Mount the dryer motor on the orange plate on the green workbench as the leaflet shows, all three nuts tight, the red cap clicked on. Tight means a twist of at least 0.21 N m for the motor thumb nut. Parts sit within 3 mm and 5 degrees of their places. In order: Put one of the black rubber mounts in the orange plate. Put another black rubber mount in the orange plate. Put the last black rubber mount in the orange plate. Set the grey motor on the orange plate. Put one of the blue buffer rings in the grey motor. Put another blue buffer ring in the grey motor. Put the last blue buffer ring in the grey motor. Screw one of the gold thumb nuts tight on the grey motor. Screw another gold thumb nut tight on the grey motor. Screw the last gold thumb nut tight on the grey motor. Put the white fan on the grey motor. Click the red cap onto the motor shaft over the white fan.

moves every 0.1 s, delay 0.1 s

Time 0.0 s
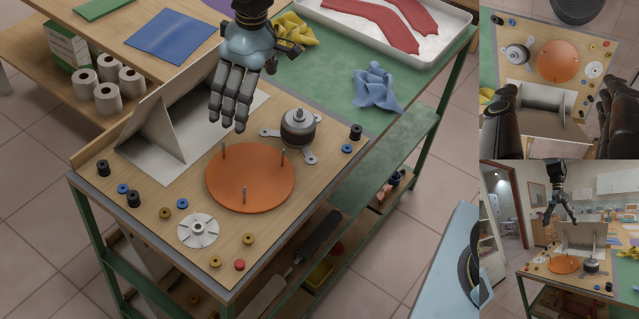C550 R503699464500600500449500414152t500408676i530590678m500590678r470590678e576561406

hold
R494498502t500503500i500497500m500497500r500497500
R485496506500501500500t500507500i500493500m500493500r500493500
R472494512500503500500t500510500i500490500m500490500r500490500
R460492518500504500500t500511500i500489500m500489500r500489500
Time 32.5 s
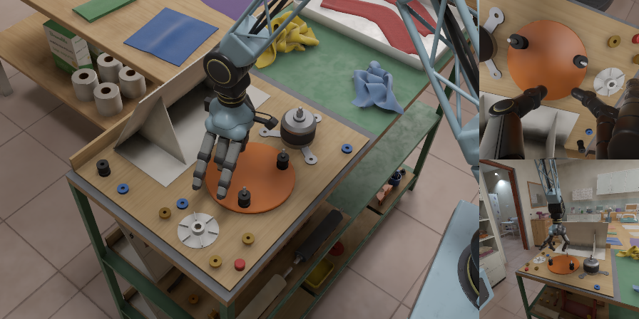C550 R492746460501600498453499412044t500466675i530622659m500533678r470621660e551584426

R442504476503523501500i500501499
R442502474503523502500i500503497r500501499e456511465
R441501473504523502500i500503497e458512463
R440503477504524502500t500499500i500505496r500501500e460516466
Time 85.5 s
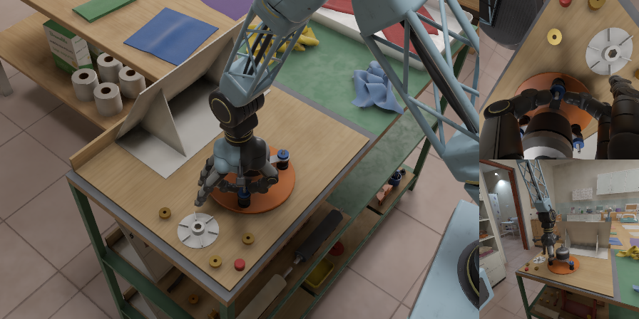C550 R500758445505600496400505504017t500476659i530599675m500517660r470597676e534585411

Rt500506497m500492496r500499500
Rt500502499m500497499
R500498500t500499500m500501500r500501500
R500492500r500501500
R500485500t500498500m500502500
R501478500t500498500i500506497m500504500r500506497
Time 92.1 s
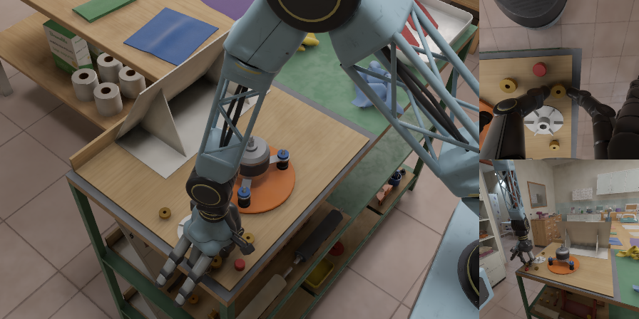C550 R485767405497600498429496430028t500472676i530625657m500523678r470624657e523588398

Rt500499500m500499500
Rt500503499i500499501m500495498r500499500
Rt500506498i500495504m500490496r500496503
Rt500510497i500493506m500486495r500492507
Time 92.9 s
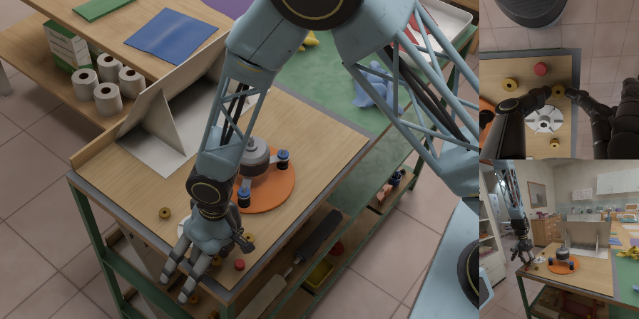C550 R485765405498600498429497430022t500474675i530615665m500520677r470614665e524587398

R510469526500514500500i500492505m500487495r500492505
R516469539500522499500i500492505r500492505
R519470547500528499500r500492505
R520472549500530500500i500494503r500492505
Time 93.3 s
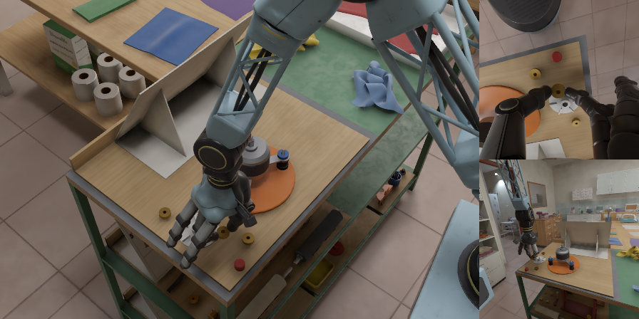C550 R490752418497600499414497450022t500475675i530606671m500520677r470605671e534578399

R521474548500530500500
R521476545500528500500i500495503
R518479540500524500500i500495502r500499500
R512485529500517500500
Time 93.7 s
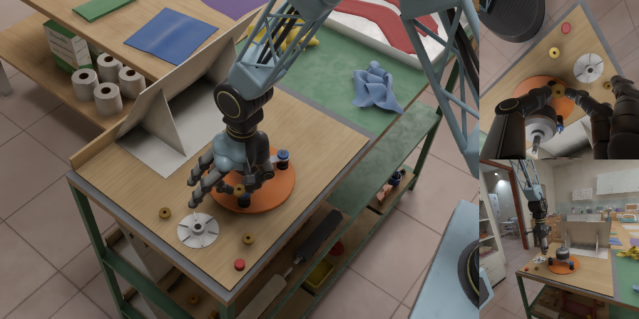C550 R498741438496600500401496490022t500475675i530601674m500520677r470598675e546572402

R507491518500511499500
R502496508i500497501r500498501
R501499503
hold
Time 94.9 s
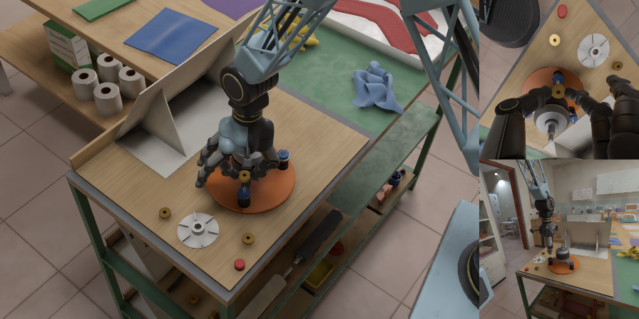C550 R500742444497600499400497504022t500475675i530595676m500520677r470596676e547573405

R500517501
R499511500
R499508500
R500507500
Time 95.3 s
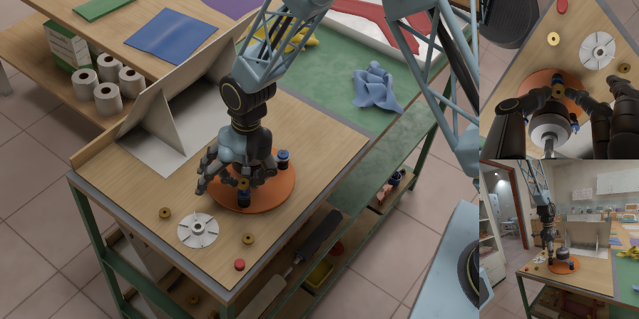C550 R500749445497600498400497504022t500475675i530595676m500520677r470596676e542578409

hold
hold
R499500500
hold
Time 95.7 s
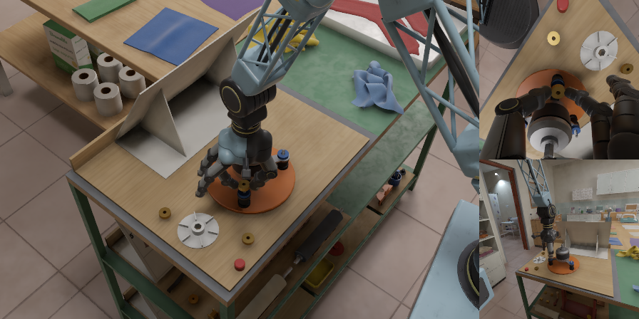C550 R500750445497600498400497504022t500474675i530595676m500520677r470596676e541579410

Rt500507498m500490497r500499500
Rt500502499m500497499r500499500
R499499500t500499500m500501500r500501500
R499498500r500501500
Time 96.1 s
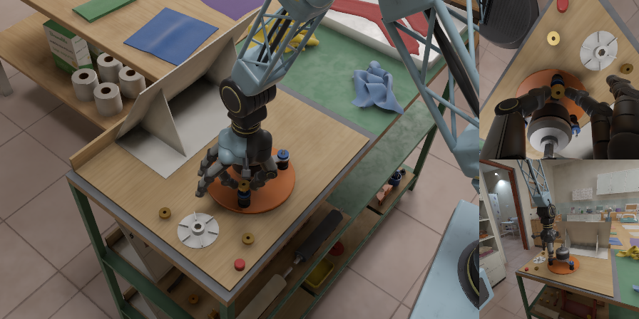C550 R500750445497600498400497504023t500473675i530595676m500520677r470595676e541579410

R500499498m500501500
R500503489501500498500t500499500m500501500
R503506481502500497500t500497500m500503500
R515504483502500498500t500496500m500505500
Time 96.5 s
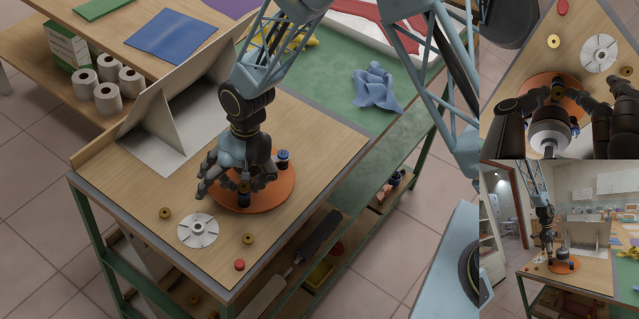C550 R500751442499600498400499504026t500472676i530595676m500522678r470596676e540579408

R527501492i500511494m500506500r500510494
R516499503t500499500i500517491r500519488
R495500508i500517491r500520487
R486500514i500513492
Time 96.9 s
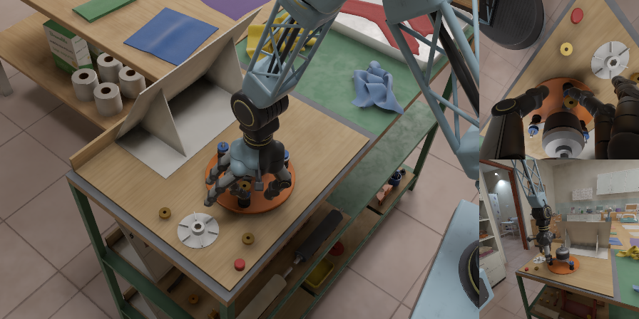C550 R506751439499600500400499503036t500469676i530606670m500528678r470608669e541577406

R490499519i500509494r500507495
R500499521
R507500520
R514501515i500501499
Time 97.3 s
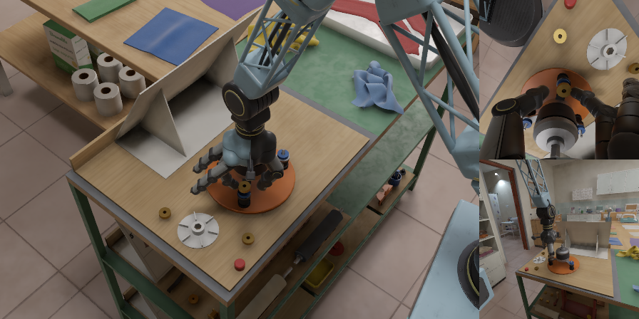C550 R503751446500600500400500503039t500469676i530618663m500532678r470618662e540579408

R515500510m500495499
R495500505
R471500503m500495499
R458501503i500502499m500499500r500502499
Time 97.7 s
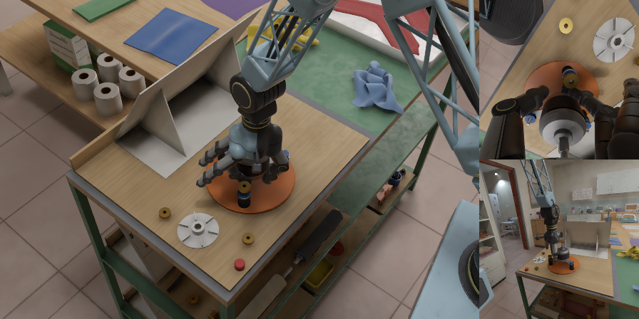C550 R504751450499600500400499504035t500469676i530618663m500528678r470618662e542579412

R461501502i500504497m500501500r500504497
R485500498i500505496m500502501r500504496
R508500492
R515499484r500504496
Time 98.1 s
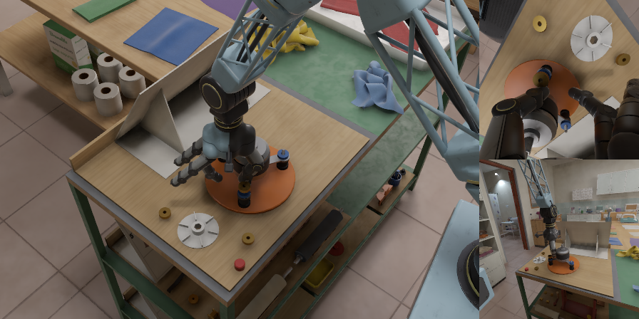C550 R493752451500600500400500504034t500471675i530622659m500528678r470620661e535583409

R512500477t500498501r500505496
R501500473
R490500476
R482500483t500507499r500503497
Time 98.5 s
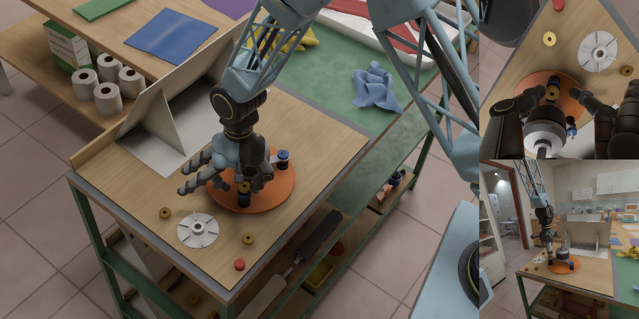C550 R497752442500600500400500503043t500462677i530623658m500529678r470622660e537580407

R482501491t500510498
R502500498t500511498
R528500502t500510498r500502498
R542499501t500506498
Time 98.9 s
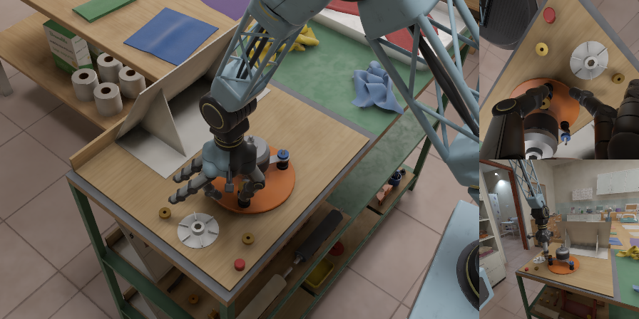C550 R495752439500600500400500504035t500471676i530623658m500529678r470621661e534581403

R539500499t500502499
R516500502t500497500i500501499
R494500508t500496501r500505496
R488501514t500496501
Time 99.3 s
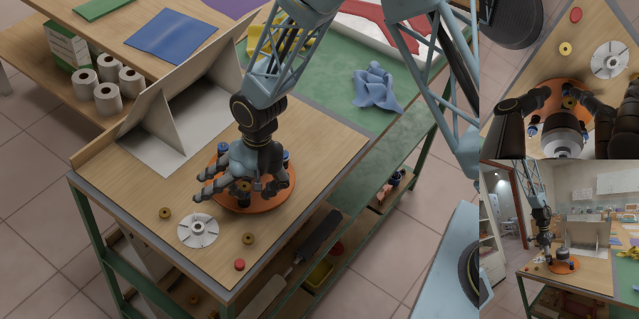C550 R506752439499600500400499503033t500473675i530623658m500529679r470620661e541577407

R492501519i500502498m500499499
R500500520m500498499r500501499
R506499518e501502506
R513500513m500496499e504500505
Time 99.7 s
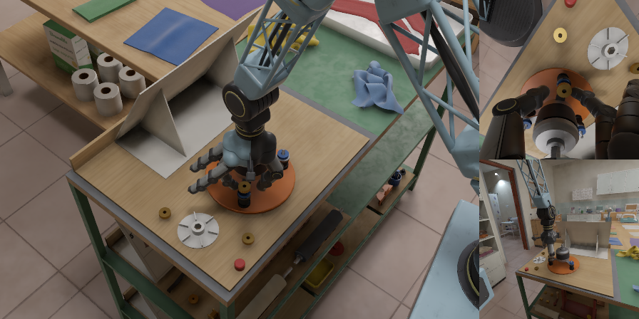C550 R503752447500600500400500504038t500470676i530623659m500531678r470624657e540580410

R514500508m500495499e507499505
R498500506e499502502
R475500505m500494499e487507498
R459501503m500498500
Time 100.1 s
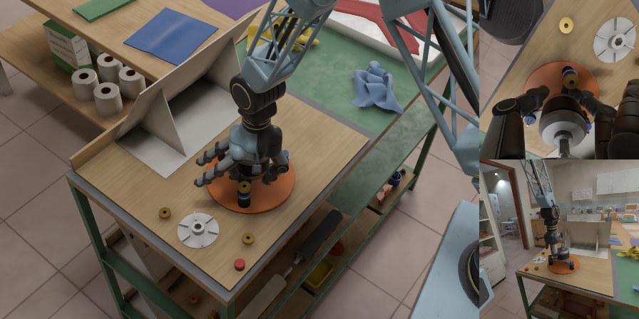C550 R505752450499600500400499504034t500470676i530623659m500528678r470624657e542580411

R460500501m500501500
R483499497r500500499
R507499492
R515500485r500501499
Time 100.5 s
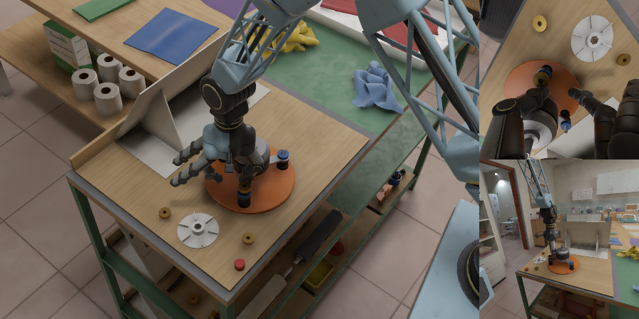C550 R493752451500600500400500504034t500470676i530623659m500528678r470623658e535583409

R512500477t500498500
R501501473t500499500
R490501475t500504499
R482500483t500507499
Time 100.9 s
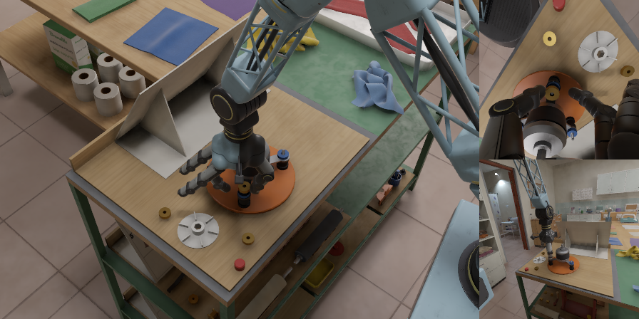C550 R497752442500600500400500503042t500462677i530623659m500528678r470625656e536581407

R481500490t500509499
R502499496t500510498
R526499499t500509498
R527499500t500506499
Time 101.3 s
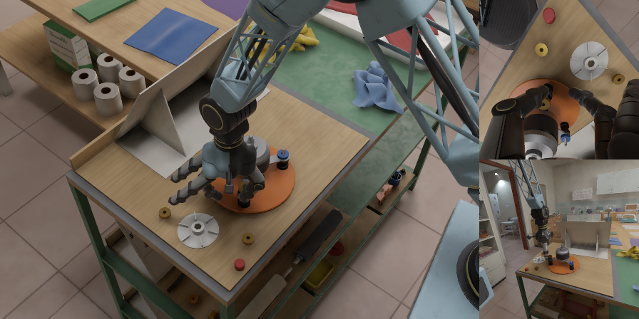C550 R495753438500600500400500504035t500470676i530623659m500528678r470625657e534581403

Rt500501500
Rt500498501
Rt500496501
Ri500503497
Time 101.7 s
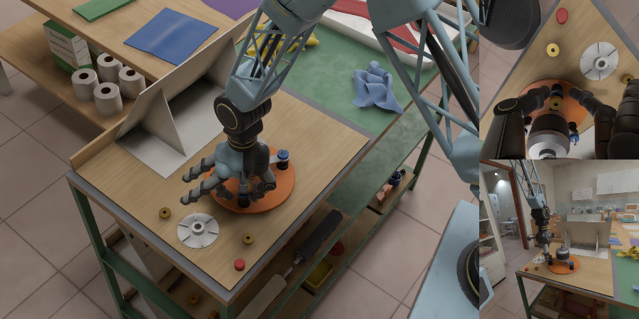C550 R499753438500600500400500504032t500472676i530623659m500528678r470625657e537579405

hold
hold
hold
R520500501
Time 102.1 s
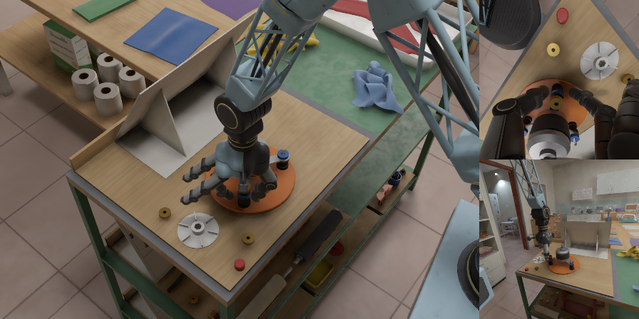C550 R500752438500600500400500504035t500470676i530622659m500528678r470625657e537579405

R535500501
R521498504
R495498508
R485499515m500498500
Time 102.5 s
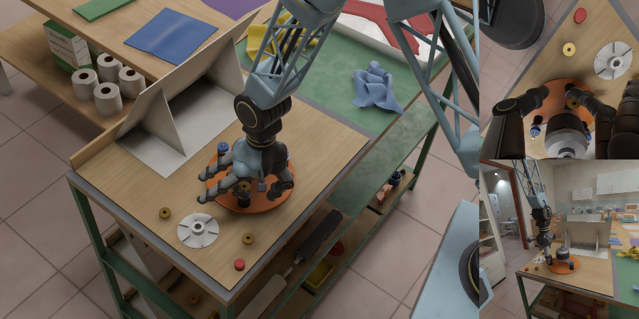C550 R508752439500600500400500503036t500469676i530622659m500529678r470625657e542577407

R489499521
R500499524
R507500521
R514501514m500492499
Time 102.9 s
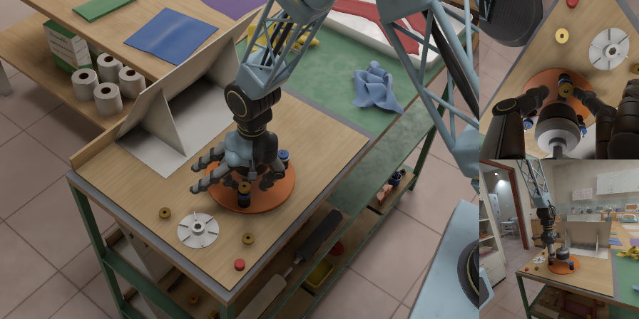C550 R504752447500600500400500503042t500469676i530622659m500534679r470625657e541579409

R516501509m500491498
R496501505m500491498
R472500503m500492498
R457499502m500499500
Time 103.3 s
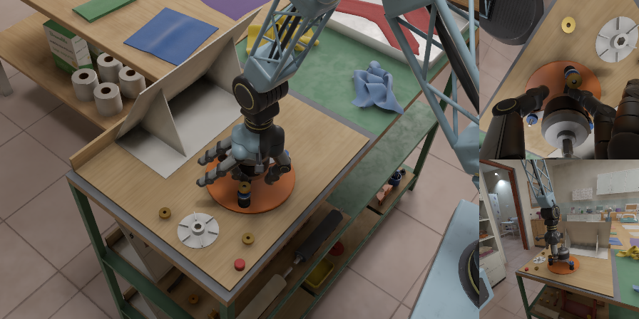C550 R506752450499600500400499504033t500469676i530622659m500526678r470625657e543580413

R461498502m500503501
R484498498
R507499493
R516499486
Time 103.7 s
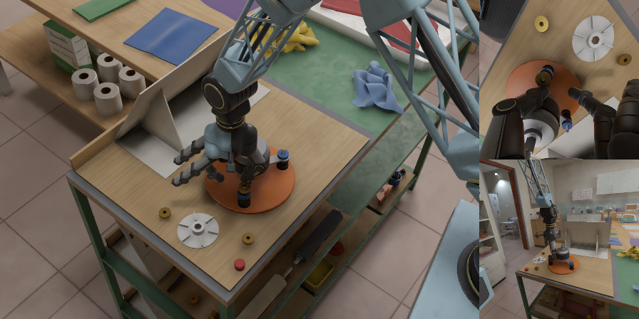C550 R494752451500600500400500504035t500470676i530622659m500528678r470625657e536583410

R512500479
R502500476
R493500477t500503499
R484500484t500505499
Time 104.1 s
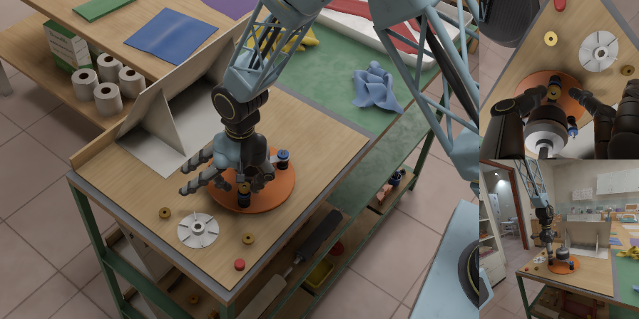C550 R498752443500600500400500504040t500465677i530622659m500528678r470625657e538580407

R482500490
R502500496t500508498e498499494
R527500500500500500500t500508498e511493500
R542499500t500506498e519490506
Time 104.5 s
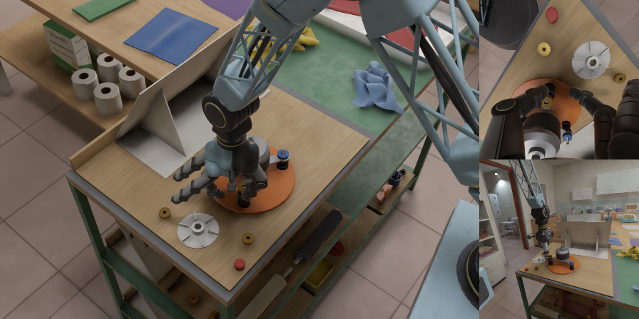C550 R496752439500600500400500504035t500469676i530622659m500528678r470625657e535580403

R539499499t500501500e519490508
R516500502t500498501
R494501507t500497501
R487501514m500498499
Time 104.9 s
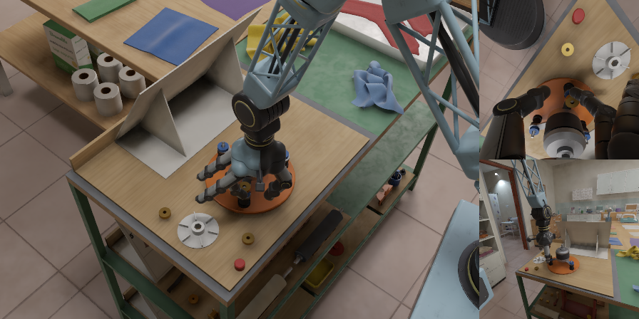C550 R507752439500600500400500503034t500471675i530622659m500529678r470625657e541577406

R491501520
R500501522
R507501521m500495499
R515500515m500493498
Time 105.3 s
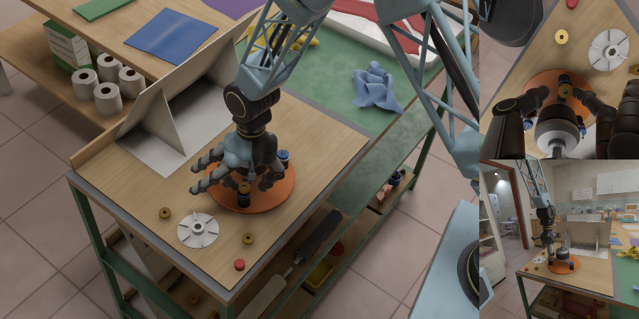C550 R504752446500600500400500503041t500470676i530622659m500534679r470625657e540579408

R517500510m500491498
R498500506m500490498
R474501504m500490498
R457502503m500497500
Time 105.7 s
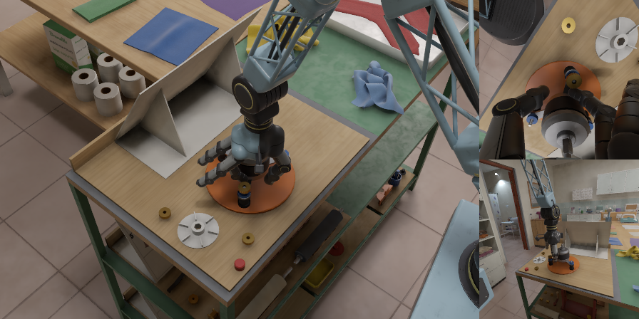C550 R506752450500600500400500504033t500470676i530622659m500527677r470625657e542579412

R459501502m500502501
R484500498m500504501
R508500492
R516500485
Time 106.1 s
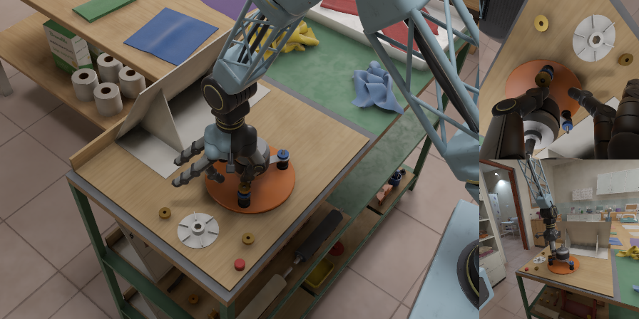C550 R494753451501600500400501504034t500470676i530622659m500527678r470625657e535583410

R511500479
R501500476
R493500478
R484499484t500505499
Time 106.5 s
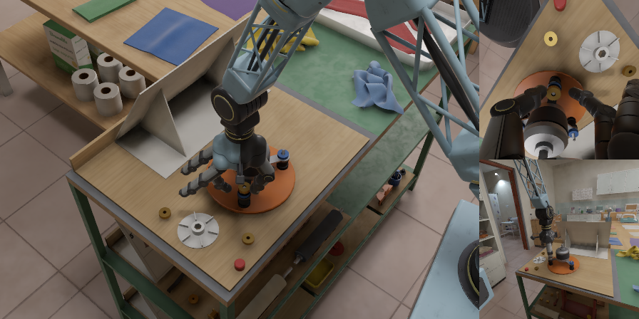C550 R498753443500600500400500504040t500465677i530622659m500528678r470625657e537581407

R483499490t500506499
R503499495t500507498
R525499498t500508498
R525499499t500505499
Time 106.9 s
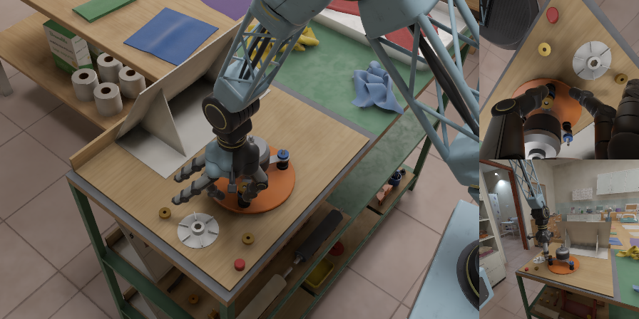C550 R496753439501600500400501504036t500469676i530622659m500528678r470625657e535581404

R511500499t500500501
Rt500498501
hold
R501499501
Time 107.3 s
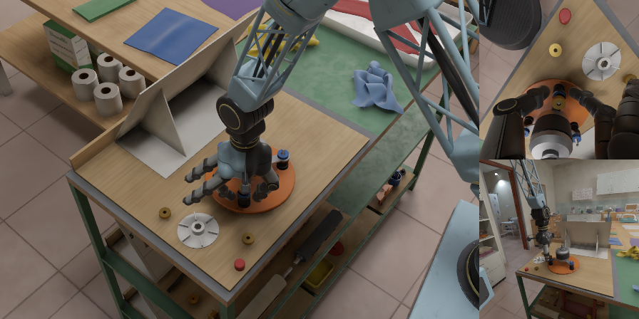C550 R501753438500600500400500504034t500471676i530622659m500528678r470625657e538579405

hold
hold
hold
R516500500
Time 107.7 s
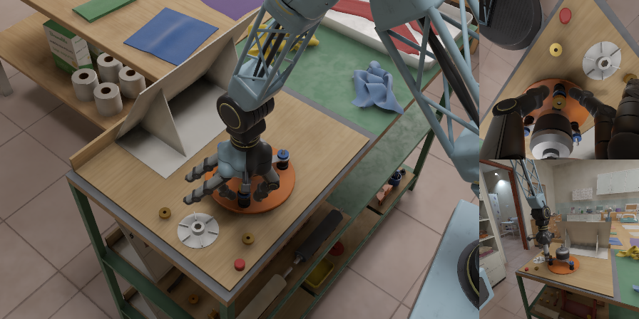C550 R501752438500600500400500504035t500470676i530622659m500528678r470625657e538579405

R528501501
R516500505
R493499508
R485500514
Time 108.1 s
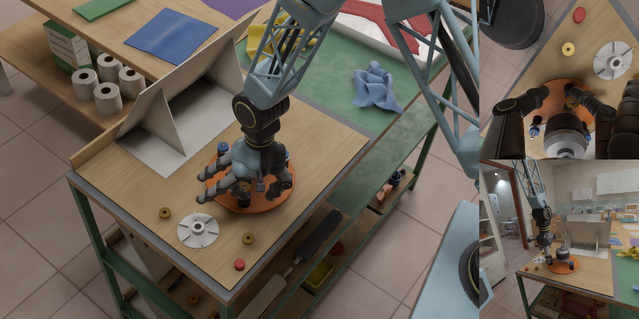C550 R507752439500600500400500503036t500470676i530622659m500529678r470625657e541577407

R490500521
R501500522m500498500
R507500520m500495499
R514500513m500493499
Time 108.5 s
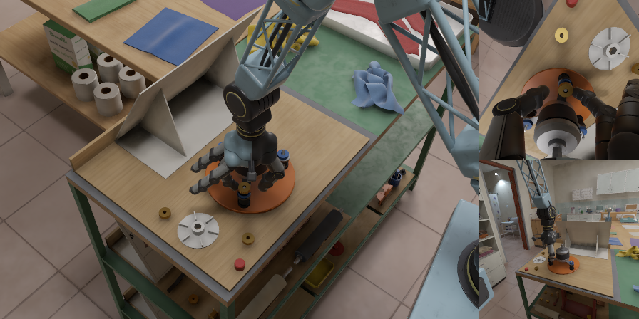C550 R504752447500600500400500504040t500470676i530622659m500534679r470625657e540580410

R515500508m500492499
R497500504m500492499
R473501503m500493498
R458501502m500499499e476512490
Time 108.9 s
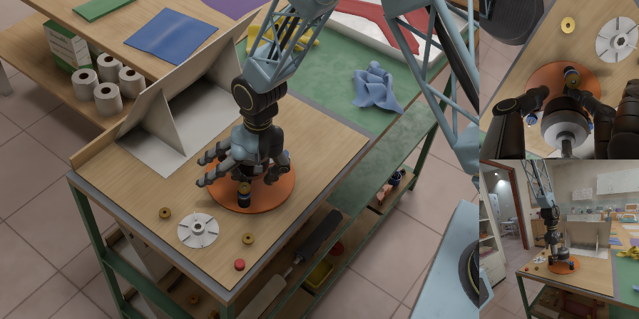C550 R505752450500600500400500504033t500470676i530622659m500527678r470625657e542580413

R459500501m500502500e477511489
R484499497m500503501
R508500492
R516500485
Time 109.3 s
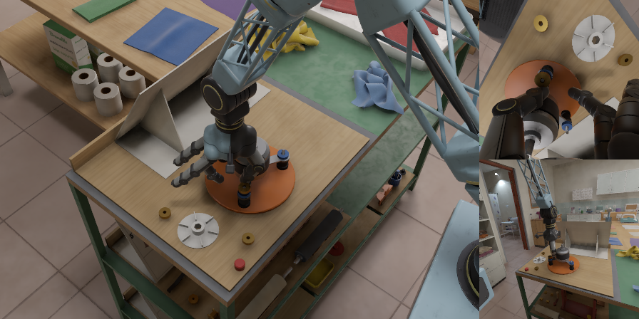C550 R494753451501600500400501504034t500470676i530622659m500527678r470625657e535584409

R511500478t500499500m500501500
R501500475
R492500477
R484499484t500505499
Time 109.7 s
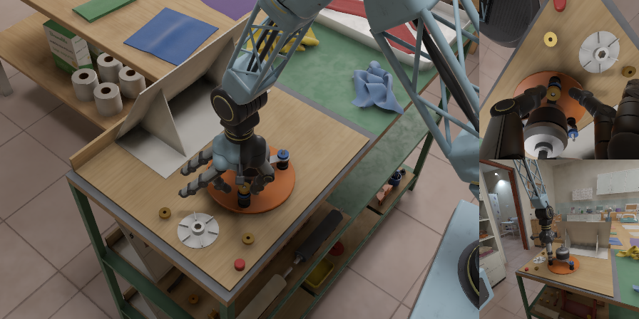C550 R498753442500600500400500504040t500465677i530622659m500528678r470625657e536581407

R482499491t500507498
R503499497t500508498
R529500501t500508498
R544500501t500505499
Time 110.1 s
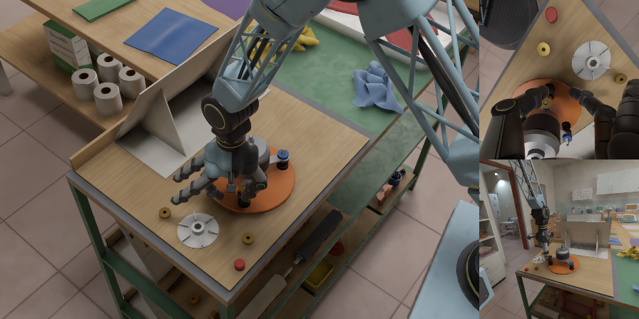C550 R496753439501600500400501504035t500470675i530622659m500529678r470625657e534581403

R540500499t500501500
R516500502t500498501
R494500508t500497501
R488501515
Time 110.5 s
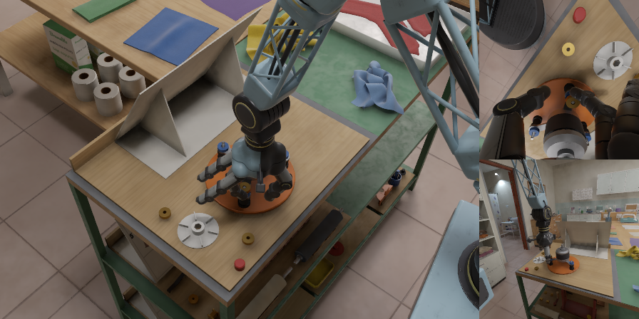C550 R507753439500600500400500503035t500471675i530622659m500530678r470625657e541577407

R491500521m500499500
R499499523m500496499
R506499520m500492498
R513500514m500491498
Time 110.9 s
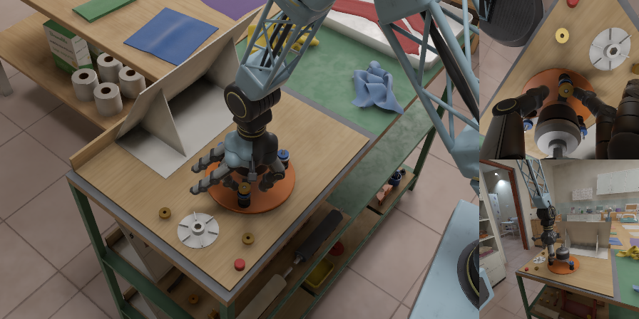C550 R504753447500600500400500503041t500470676i530622659m500535679r470625657e540580409

R515500509m500490498
R497500505m500489498
R475498501500498500500m500491498
R471491496500489500500m500499500
